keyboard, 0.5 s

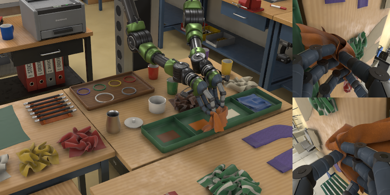R 286 856 1368, 48 61 -63, -19 77 61, 0, tips 0 -5 144, 12 8 144, -12 7 147. L 330 857 1416, 26 67 -69, 29 -74 -61, 0, tips 0 3 144, 12 -17 144, -12 -9 147. Base. Camera 1003, 1 50 86, 100 -1 0

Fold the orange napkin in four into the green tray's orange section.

R> a1 r7 s1 L> d1 r7 s1
